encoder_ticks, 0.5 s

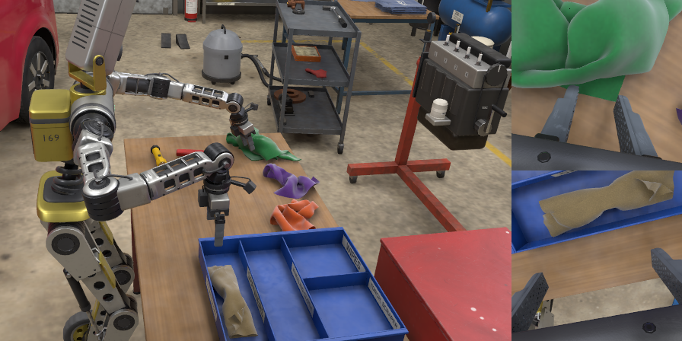R joints 68 89 -57 107 93 -101 19, 348 -450 232, -1 0 -100, 0 -100 0, 110. L joints 67 37 -72 58 58 -66 42, 631 336 61, 36 12 -93, 32 -95 0, 39. Torso joints 432. Base. Camera 89 -1706 1130, 24 84 -49, 97 -23 7
2819,3062,1400,3267,3105,902,2259,110,2812,2470,1223,2710,2710,1294,2525,39,432,0,0,2048

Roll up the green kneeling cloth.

2819,3061,1401,3267,3105,902,2259,110,2793,2400,1229,2563,2716,1360,2465,41,432,0,0,2048
